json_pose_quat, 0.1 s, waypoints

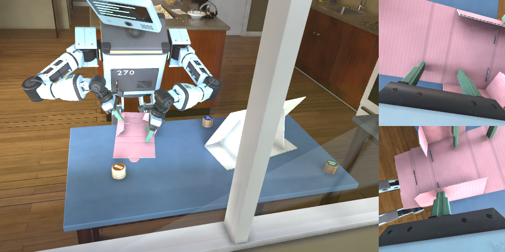R 387 -104 37, 7 46 -88, 99 -15 0, 0. L 517 16 16, -5 -34 -94, -99 15 0, 80. Base. Camera 1790 -167 882, -81 25 -53, 24 97 8
{"right": {"position": [0.387, -0.104, 0.037], "rotation": [0.159, -0.737, -0.631, -0.182], "gripper": 0.000}, "left": {"position": [0.517, 0.016, 0.016], "rotation": [0.134, 0.641, -0.747, 0.116], "gripper": 0.080}, "base": [0.000, 0.000, 0.000]}

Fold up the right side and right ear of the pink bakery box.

{"right": {"position": [0.390, -0.098, 0.034], "rotation": [0.164, -0.736, -0.630, -0.187]}, "left": {"position": [0.516, 0.016, 0.008], "rotation": [0.135, 0.639, -0.749, 0.113]}}
